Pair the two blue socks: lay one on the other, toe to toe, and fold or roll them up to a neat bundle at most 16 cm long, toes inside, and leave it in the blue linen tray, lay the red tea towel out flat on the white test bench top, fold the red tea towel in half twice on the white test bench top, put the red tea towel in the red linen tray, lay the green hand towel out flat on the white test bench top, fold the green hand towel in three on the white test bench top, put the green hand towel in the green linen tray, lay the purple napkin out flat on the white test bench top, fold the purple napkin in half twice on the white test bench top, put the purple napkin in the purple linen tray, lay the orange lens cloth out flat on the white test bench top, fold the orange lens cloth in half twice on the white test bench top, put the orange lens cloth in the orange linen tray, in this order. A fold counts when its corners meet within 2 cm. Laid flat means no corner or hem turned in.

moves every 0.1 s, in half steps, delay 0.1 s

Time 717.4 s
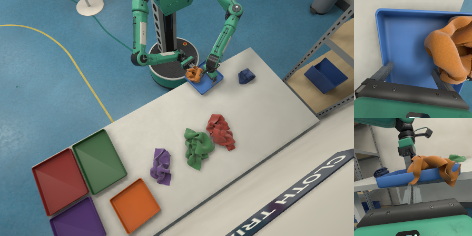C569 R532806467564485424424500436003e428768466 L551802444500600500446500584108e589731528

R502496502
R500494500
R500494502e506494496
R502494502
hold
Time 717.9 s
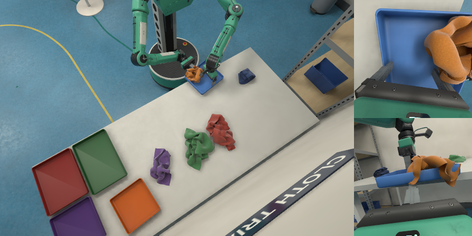C569 R532806467564485424424499436000e429768466 L551802444500600500446500584108e589731528

hold
R500498508498500498528
R496500512500500500533
R494504512510500508500
R492504510518500516515
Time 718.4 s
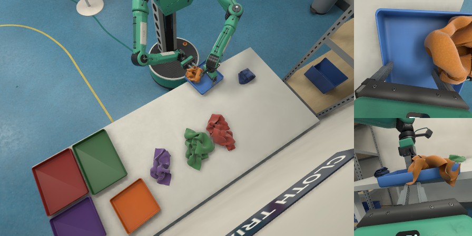C569 R531806468564488424423500436033e428768466 L551802444500600500446500584108e588731528

R492504512522500520500
R492504510524500520503e486478488
R494502508526500520500e490476486
R494502506526500520503e490478486
R494504508524500522500e492478488
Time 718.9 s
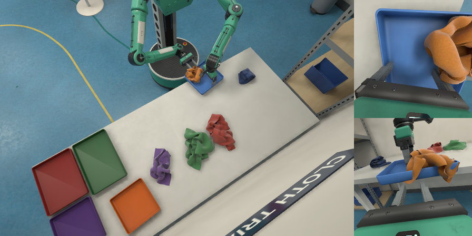C569 R529807470563517425423500436042e424762463 L551802444500600500446500584108e588732528

R494504508524500522503e494478490
R494500506524502520500e496476488
R494500506526502520500
R496500506526500522500
R498500506524500522500
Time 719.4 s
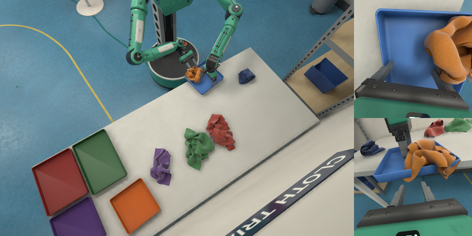C569 R528807472557546431423500436045e423756460 L551802444500600500446500584108e588731528

R498500504524500520500e506470486
R498498504526500520505e508466484
R496496502526500522500e508466484
R498496502524500522500e508470486
R498496502524500520497e510470488
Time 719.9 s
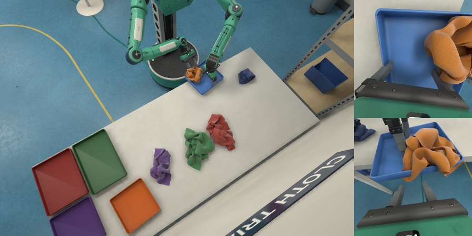C569 R527807472545570445423500436050e424748456 L551802444500600500446500584108e588731528

R500498504526500520500e512470488
R498498504526500522500
R500496502524500522500
R498498502524500520500
R500498502526500520500
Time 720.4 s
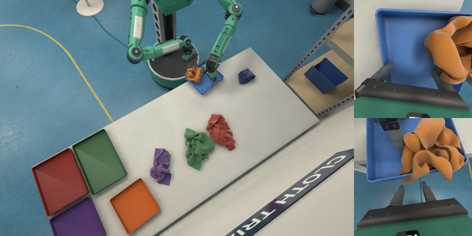C569 R526807473532586461423499436047e427742454 L551802444500600500446500584108e588731528

R504496498524500520500
R508492492522500520500
R508494490518500516500e522480492
R508494490514500510500
R504496496508500506500
